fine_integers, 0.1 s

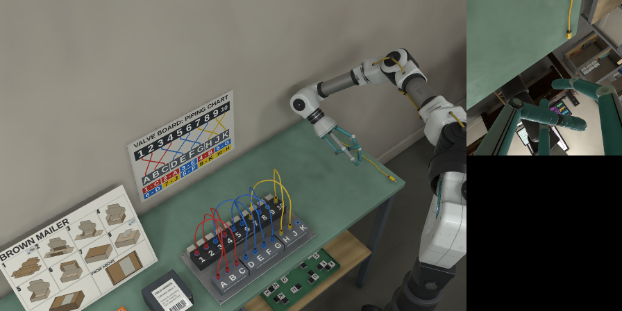R 290 -408 111, -79 32 -52, -59 -14 80, 50, tips 0 54 155, 17 10 200, -17 10 200. Base. Camera 271 938 1565, 23 -63 -74, -95 -32 -2
28977,-40768,11120,17072,-17491,-12569,4976,0,5359,15462,1744,1007,19970,-1743,1002,19977,0,0,0

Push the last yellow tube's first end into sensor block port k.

22462,-43664,9170,13273,-19618,-12378,4991,0,5362,15465,1789,1008,19983,-1750,1012,19974,-3,-14,4
